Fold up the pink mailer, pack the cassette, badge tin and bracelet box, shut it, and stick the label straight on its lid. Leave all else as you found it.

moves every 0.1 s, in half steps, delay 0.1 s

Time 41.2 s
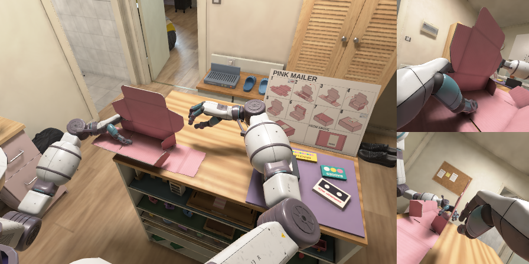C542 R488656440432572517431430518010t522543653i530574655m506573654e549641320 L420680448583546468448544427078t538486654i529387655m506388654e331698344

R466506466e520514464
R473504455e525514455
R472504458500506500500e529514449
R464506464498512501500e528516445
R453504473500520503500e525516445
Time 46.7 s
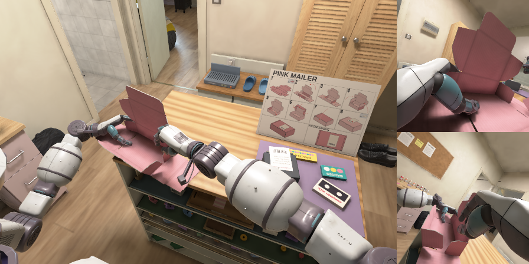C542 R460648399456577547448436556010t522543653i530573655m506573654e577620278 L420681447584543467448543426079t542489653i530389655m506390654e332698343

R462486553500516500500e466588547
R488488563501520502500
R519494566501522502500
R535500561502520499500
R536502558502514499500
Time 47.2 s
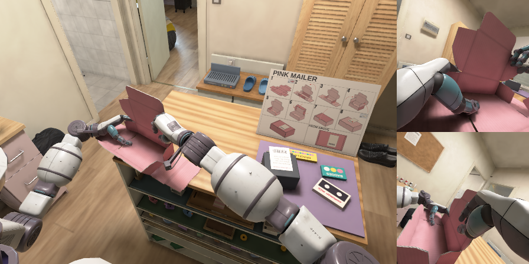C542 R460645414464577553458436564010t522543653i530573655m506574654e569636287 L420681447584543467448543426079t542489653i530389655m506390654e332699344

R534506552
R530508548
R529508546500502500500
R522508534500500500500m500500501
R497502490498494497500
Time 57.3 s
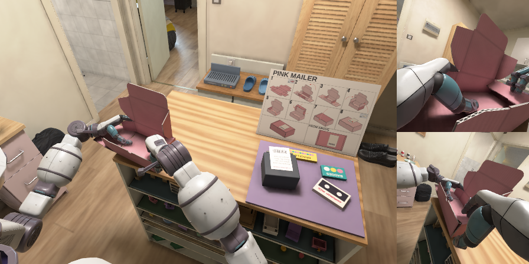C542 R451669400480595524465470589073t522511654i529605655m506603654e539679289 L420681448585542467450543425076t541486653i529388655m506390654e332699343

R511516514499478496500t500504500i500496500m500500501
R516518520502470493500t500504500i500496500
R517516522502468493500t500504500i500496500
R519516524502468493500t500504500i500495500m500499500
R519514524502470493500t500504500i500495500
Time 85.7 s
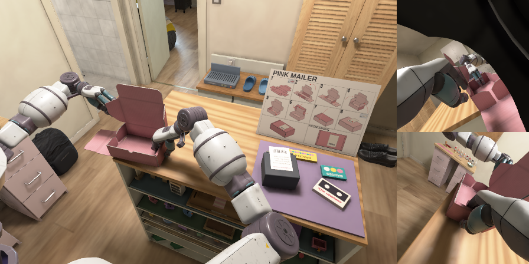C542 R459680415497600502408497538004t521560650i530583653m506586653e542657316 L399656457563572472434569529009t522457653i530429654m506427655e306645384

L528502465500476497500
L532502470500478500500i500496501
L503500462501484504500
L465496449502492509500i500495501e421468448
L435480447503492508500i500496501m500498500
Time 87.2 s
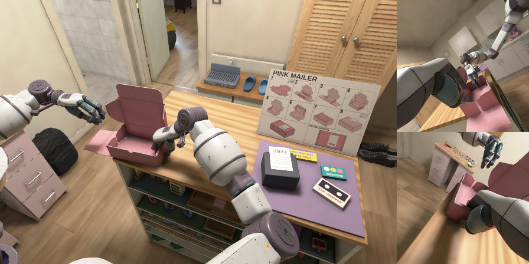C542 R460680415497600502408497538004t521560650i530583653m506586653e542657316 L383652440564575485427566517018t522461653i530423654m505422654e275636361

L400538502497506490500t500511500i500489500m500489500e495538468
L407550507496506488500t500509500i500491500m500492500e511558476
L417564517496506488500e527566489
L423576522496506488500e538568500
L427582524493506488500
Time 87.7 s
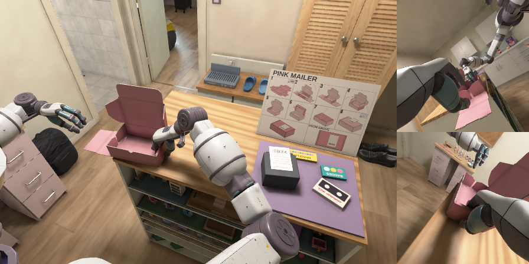C542 R459680415497600502408497538004t521560650i530583653m506586653e542657316 L359665442572567481436574519042t522473653i530410654m505411654e278649356

L440588521493504488500
L461598515494504487500
L485608510494504487500e555544521
L504610505496502488500
L519604498497500490500
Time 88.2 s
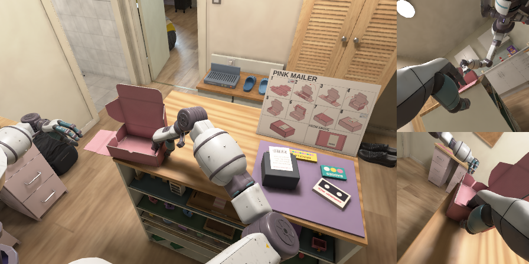C542 R459680415497600502408497538004t521560650i530583653m506586653e542657316 L349691445580555476448584516042t522473653i530410654m505411654e292662360

L537594492495500491500
L556570487496502495500
L572536481499502498500e517528486
L569500481e491514476
L550466486501500504500e476500476
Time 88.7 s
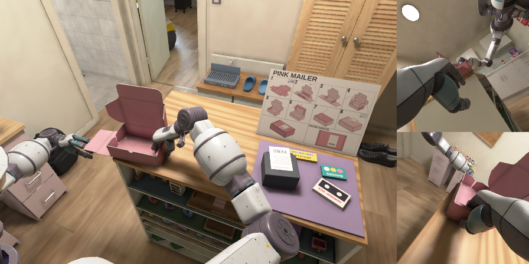C542 R459680415497600501407497538004t521560650i530583653m506586653e542657316 L364704440583550474452587515042t522473653i530410654m505411654e299671358

L528442493502500506500e468486482
L513432497e466478486
L510430500502498506500
L512430499504498512500m501499500
L514426499505500516500
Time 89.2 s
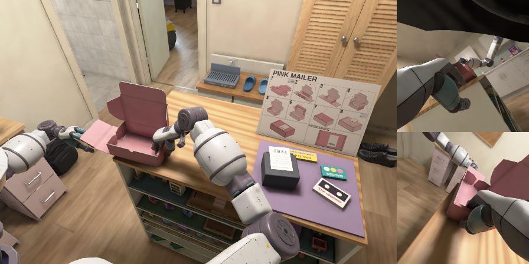C542 R460680415497600502408497538004t521560650i530583653m506586653e542657316 L369687439579557476446582517042t522473653i530410654m506411654e290666355

L516428498505500516500e463456501
Rt504519491 L522434495505500516500e467456503
L529444492505500516500e474462505
L537450492505500516500e479466506
L539452492505500516500e482466509
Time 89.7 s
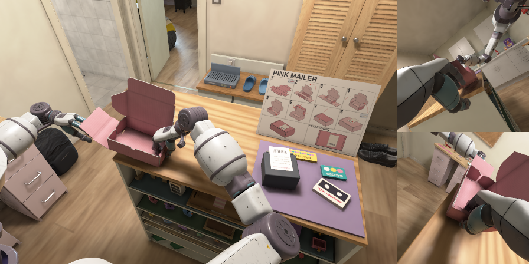C542 R460680415497600501408497538005t521558651i530582653m506585653e542657316 L375670437568570479433571521043t522474653i530410654m506411654e282655356

L541460491505500516500
L544474488504500515500m499499500
L547480488504498512500
L550484489504498512500
L547492488503500508500m499499501
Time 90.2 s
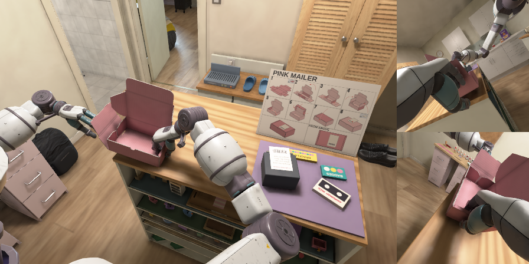C542 R460680415497600501408497538005t521558651i530582653m506585653e542657316 L387663433557580482423560523042t522474653i530410654m506411654e281649359

L541504491
L538514493501500502500m500498501e509506505
L538516493500500503500
L538516490501500507500m500497501
L540520489503500513500m500494501
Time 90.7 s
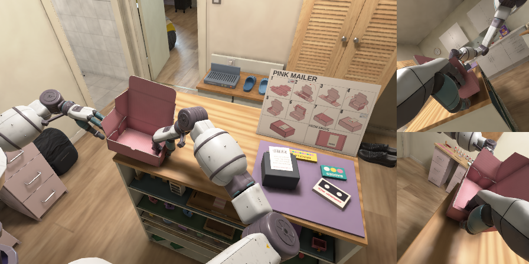C542 R460680415497600501408497538005t521558651i530581653m506584653e542657316 L396663431555582484422558524038t522474653i530412654m506418653e283650361

L544528488506502521500i500498501m500489503
L550538486507502528500m500485504
L547542486508502532500i500494502m500480506
L541546488507504538500i500492502m500476507
Rt505531488 L536550487509504544500i500490502m500473507
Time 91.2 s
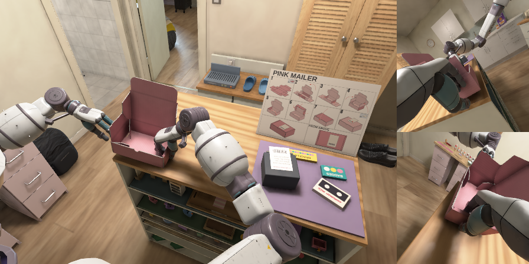C542 R462681415499600501408499539009t518546654i529571650m506580652e543656315 L400667430541591490413542526032t522473653i530417654m506426650e285647365

L533550490510502548500i500489501m499470507
Rt508538486 L528546491511504550500i500488501m499468506
L523540494512504551500i500487501m499465506
Rt509541485 L522536493509504544500i500486501m499463506e532484541
L523542494i500486501m499460505
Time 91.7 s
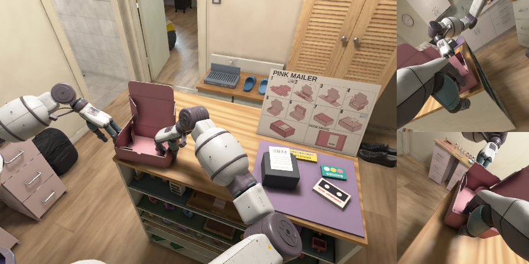C542 R463680414501600501408500539015t514540655i529570650m506581652e543656315 L399670430512599500404512527034t522473653i530414654m506423652e286640371

Lm499458505
L525546493499506518500i501487500m499457504
L528546493m499456503
Lm499455503
Li501489501
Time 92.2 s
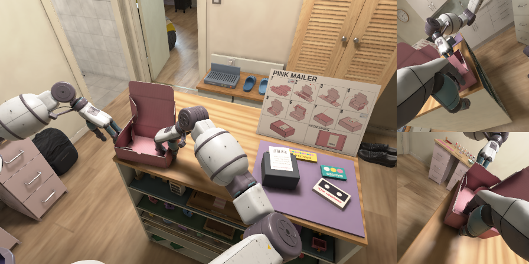C542 R463680414501600501408501539016t514539655i529570650m506581652e543656315 L398670430512599500404511527039t522474653i530410654m506418653e286639371

R505508509498500501500 L505506509498500501500t500499500i500490501
Li500491501
R492506506 Li500501500
Li500508500m500474500
L517514489i500509500m500477500
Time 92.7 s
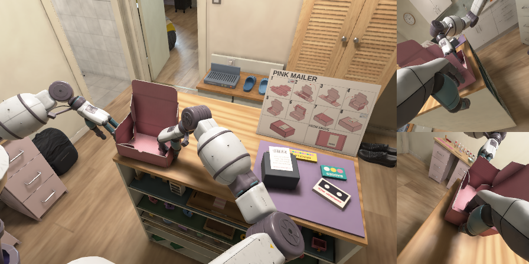C542 R466680415502600500408502540009t518546654i529571650m506581652e545655315 L397669433516599500404515525049t522473653i530405655m505402657e284639370

Lm500479500
Lm501481500
L503508495501506507500m501483500
L489500499498506504500m501484500
L477492503498506501500m501487500
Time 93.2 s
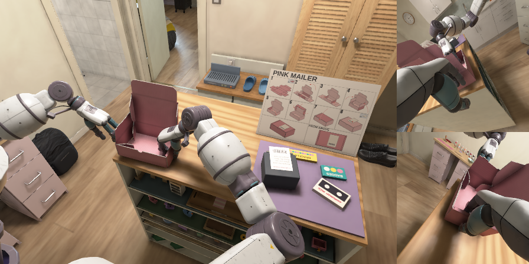C542 R465680415501600500408501540007t519549653i529572651m506581652e544655315 L395668433516599499404516525047t522473653i530411655m505400657e283638369

L469490506498504501500m501490500
Rt505527489i500494498 L462494510498504494500i500501500m501496500
Rt505526490i500489497m500498500 L454500513496502485500m500500499
Rt505524490i500487496m500496499 L447506514492502481500m500504499
L441508516493502478500m499506499
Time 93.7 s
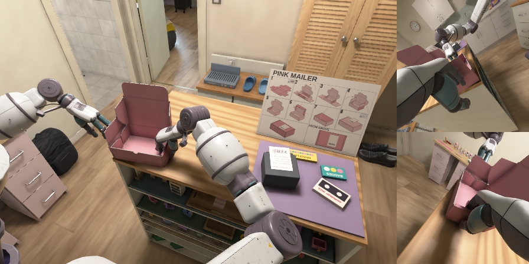C542 R463680415500600500408500539004t519556652i530578652m506583653e544655315 L385667435527596496407527526049t522473653i530411655m506395656e277636364

Rt505523490i499486496m500495498 L432508520493502475500m499508499e475496471
L423506522492502473500m500512499
L416504523492500473500m500511499
L416506523492500473500
L419506523490502475500
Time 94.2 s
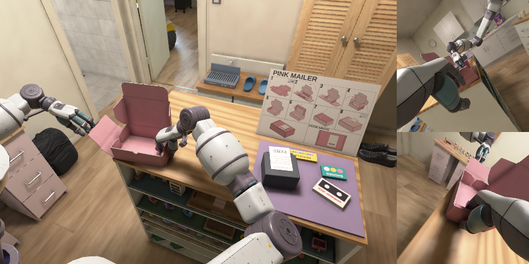C542 R463680415500600500408500539004t519556652i530578652m506583653e544656315 L365667441550586490418551524041t522473653i530411655m506410655e272637357

L423506522490502475500e508518497
L448506515495502484500
L479504506498500494500
hold
hold
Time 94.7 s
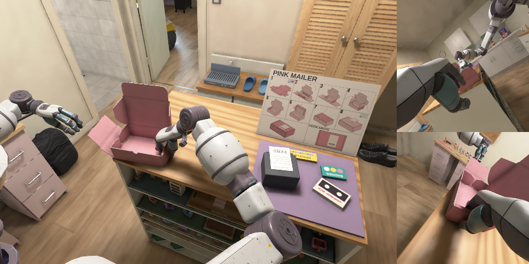C542 R463681415500600500408500539004t519556652i530578652m506583653e544655315 L355667444561578486425563523041t522473653i530412655m506411655e273640356

hold
L500502500
L499502498
Rt506522491i500485495
hold
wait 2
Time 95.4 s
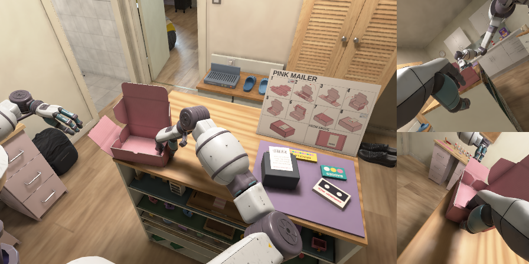C542 R463681415500600500408500539004t519555652i530577652m506582652e544655315 L354667443561578486425562523041t522473653i530412655m506411655e273640356

R500506500502494499500 L536504487497500500500
R500512500502490499500 L570508473496500498500
R501516502500488500500 L584512467496498498500e502518493
R501518502499488498500 L580508470498496497500e502514493
L574498475496498495500e508516497
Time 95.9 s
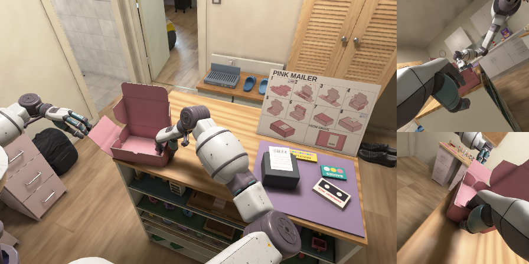C542 R463681415500600501405500532004t519555653i530578652m506581652e543655317 L371669437561577484425563520041t522473653i530412655m506411655e274643355

Rt505527488i499490497m500498499 L569484481498500494500e510516503
L564478485e511510507
L560474486501498502500
R500518500 L559474487501498507500
L556482487503500510500
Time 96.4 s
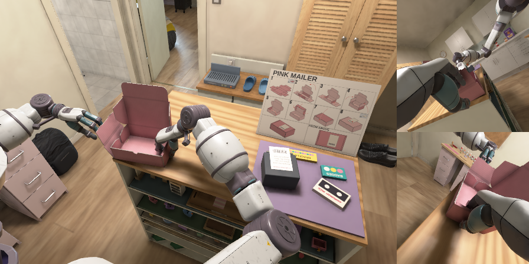C542 R463681415500600501405500531004t519556652i529579652m506582652e543655317 L388663432561578484425563519041t522473653i530412655m506411654e277645357

L551486490502500509500
L547492491502500506500
L542498492e510504513
L539504492
L539510492500500503500m500497501
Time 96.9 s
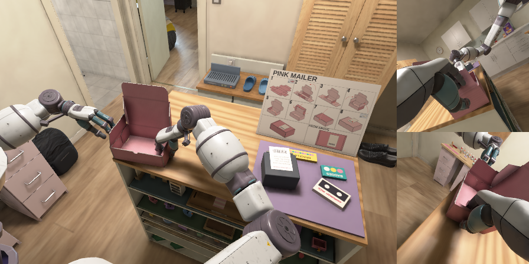C542 R463681415500600501405500532004t519556652i529579652m506582652e543655317 L399661429557581485422559520038t522473653i530414655m506414654e280646361

L538514493502500506500i500497500m500496501
L525512496502500506500m500496501
L512508499i500491501m500496501
Li500492501m500497501
hold
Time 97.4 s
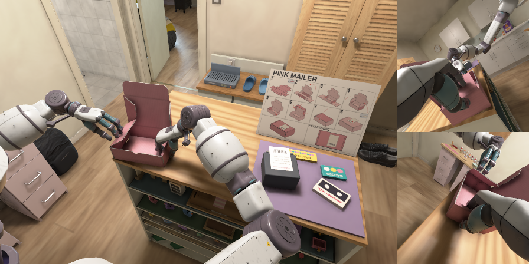C542 R463681415500600501405500532004t519556652i529579652m506582652e543655317 L404662428554583486420556521041t522472653i530412654m506411654e282646363

Li500495501
L504506502
L513514497501498507500
L519524492502498516500
L519530492506498521500i499500500m500499500
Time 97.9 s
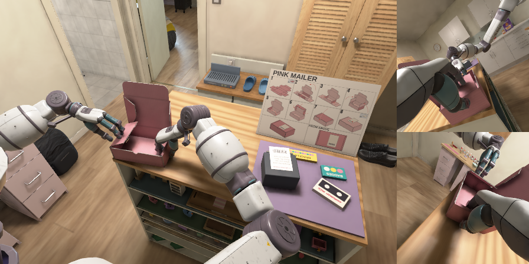C542 R463681415500600501405500532004t519556652i529579652m506582652e543655317 L406664427550586487417551521043t522472653i530408655m506410655e283646364

L516532498506498523500i500503499
L513530500507500528500m500500501
L508528501508500532500i500503500
L504524502509500534500m500502500e512474529
L497522502509500534500
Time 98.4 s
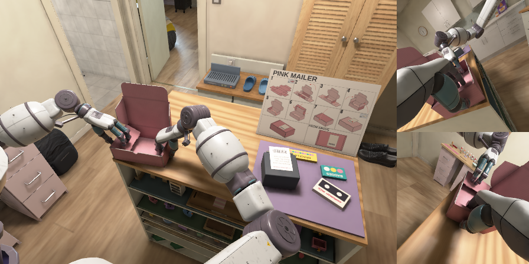C542 R463681415500600501405500531004t519556652i529579652m506582652e543655317 L408672426526596494406526523042t522473653i530411655m506409655e285641370

L494520505510500535500
L494518505509500534500m500502500
L497510505505500522500
hold
Li501501500
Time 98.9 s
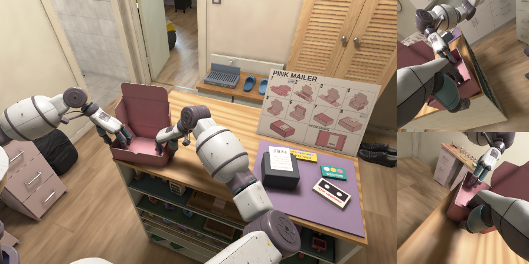C542 R463681415500600501405500531004t519556652i529579652m506582652e543655317 L406675427504600499403504524041t522473653i529411655m506411655e289638375

Li501502500
hold
Lt500499500
L500508503t500496500i499501499
L501514504500500503500
L502516506t500496500
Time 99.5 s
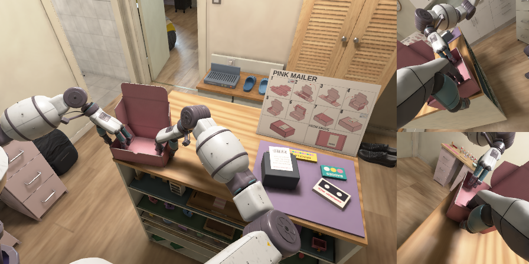C542 R463681415500600501405500531004t519556652i529579652m506582652e543655317 L406676427503600499403503524038t522470653i530411654m506411655e290639375

L502516506t500497500i500499500
L502514506501500502500t500497500
L501510504t500497500i500499500
Lt499497500i500499500
Lt499497500
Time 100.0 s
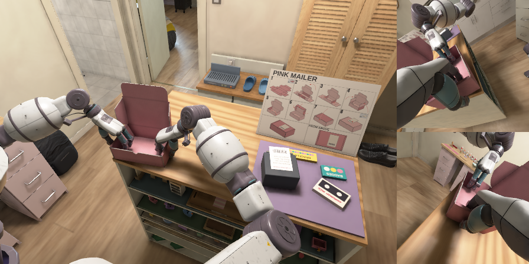C542 R463681415500600501405500531004t519556652i529579652m506582652e543655317 L407678427502600500403502524034t522465653i530410654m506411655e290640375

Li500499500
L500502503t500498500
Lt500497500i500499500
hold
L500500503t500498500
Lt500498500i500499500
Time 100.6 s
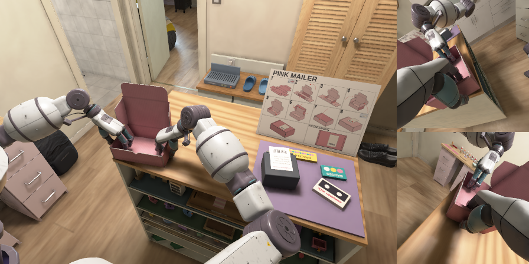C542 R463681415500600501405500531004t519556652i529579652m506582652e543655317 L407678427502600500403502524030t521461653i530409654m506411655e290639375

Lt500498500
Lt500498500
L500500503t500498500i500499500
Lt500498500
Lt500498500
L498500504t500498500i500499500
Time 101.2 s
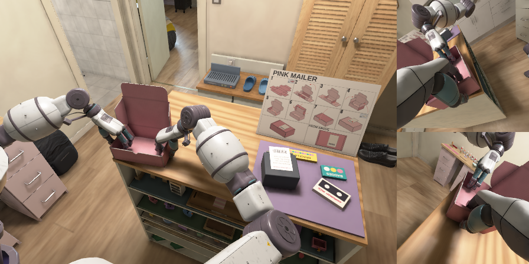C542 R463681415500600501405500531004t519556652i529579652m506582652e543655317 L407678427502600500403502525028t522458653i530407654m506410655e290639376

Lt500498500
Lt500498499i500502500m500504499
L500500503t501488496i500510499m500508498
Lt502478491i500516497m500511496
Lt502477491i500515497m500511496
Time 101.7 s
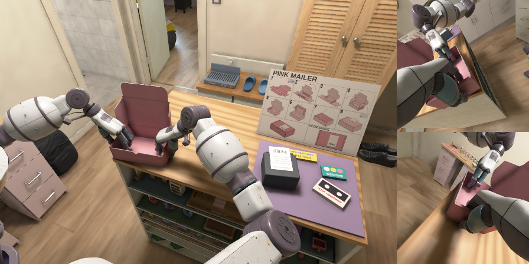C542 R463681415500600501405500531004t519556652i529579652m506582652e543655317 L406677428502600500403502525022t522454652i530412654m506412655e290639376

Lt502477491m500510497
hold
hold
hold
hold
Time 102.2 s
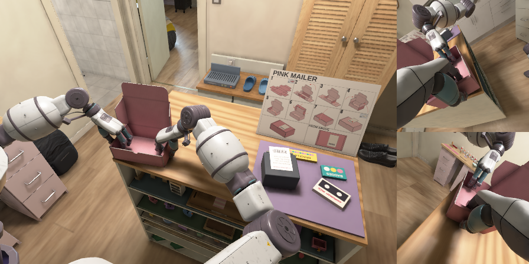C542 R463681415500600501405500531004t519556652i529579652m506582652e543655317 L406677428502600500403502524016t522452652i530416653m506415654e290639376

hold
hold
hold
Lt502478491i500510497m501508497
hold
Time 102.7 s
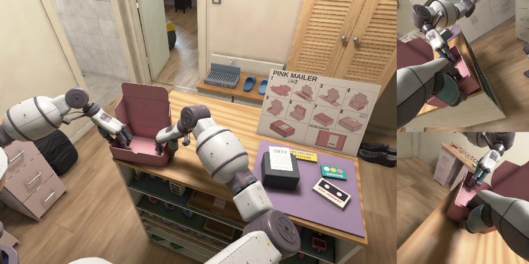C542 R463681415500600501405500531004t519556652i529579652m506582652e543655317 L406677428502600500403502524014t522451651i530417653m506416654e290639375

hold
Lm500506498
Li499507499
hold
hold
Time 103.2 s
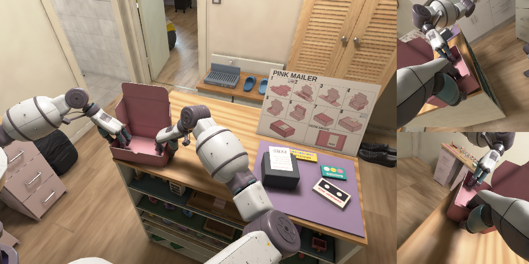C542 R463681415500600501405500532004t519556652i529579652m506582652e543655317 L406677428502600500403502524010t522450651i530419653m506419653e290639375

Lt502478492i500508498m500506499
L503502500498500494500
L500502503497500490500
L498502501496500485500t503478491
L498502501496500485500t502480491m500505498
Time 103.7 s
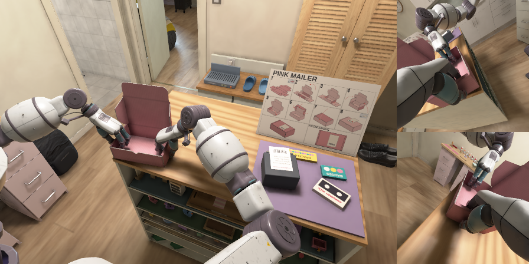C542 R463681415500600501405500532004t519556652i529579652m506582652e543655317 L405677428508600498403508524006t522447651i529421653m506421654e288639373

L500504503496500485500i500507498
L500504503496500485500t502480492i500509497m500506498
L498502501496500485500
L497502502496500488500t502481492
L500502503498500491500i500510497m501507497
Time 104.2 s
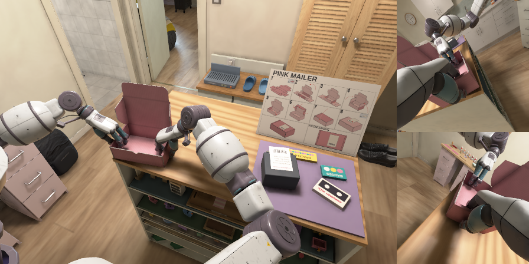C542 R463681415500600501405500532004t519556652i529579652m506582652e543655317 L404677428520598495405521524004t522445650i530420653m506420654e285641370

hold
hold
hold
hold
R498514501 L504498502501500512500
R498510501 L506498501505500522500e514482524
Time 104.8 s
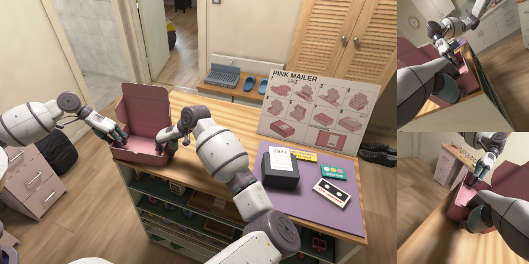C542 R463681415500600501405500531004t519556652i529579652m506582652e543655317 L404678428519598495405519524004t522444650i530420653m506420654e285641370

R500508500 L508496501505500526500t502482493i500512497m500509497
R501504502 L510496500507500525500
R511500504500502500500 L519494508505502516500
R526496507500506500500 L530492519502506506500
R541496511500508500500 L548496531500508503500t503480491m500507497
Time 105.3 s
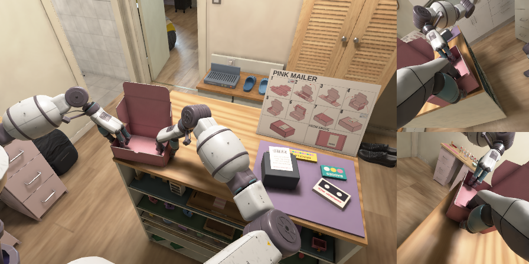C542 R466680416500600500406500534004t519557652i529580652m506583652e544655316 L407676430502600500404502527004t522446651i530422653m506421654e293639378

R552498515502510499500 L561498539500510500500t503479491i499512496m500509497
R558502515502512499500 L568500541500512500500
R555500515500512500500 L567500539500512500500
R544500511500510500500 L553500532501510502500
R530500509502508499500 L539502523501508502500
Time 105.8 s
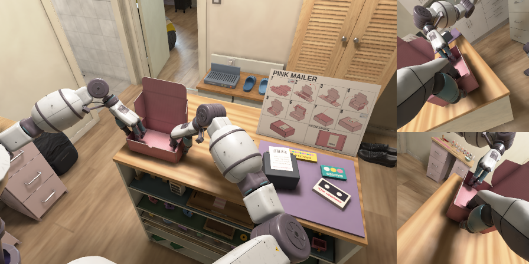C542 R480680420500600500410500543004t519557652i529580652m506583652e548653312 L424676440502600499407502537004t522446652i529422653m506422654e313644389

R514504504 L520512512
R503508500 L505522503
R499510498 L499530498e495504494
R497514500 L499532498
L500532500t503478490i500511497
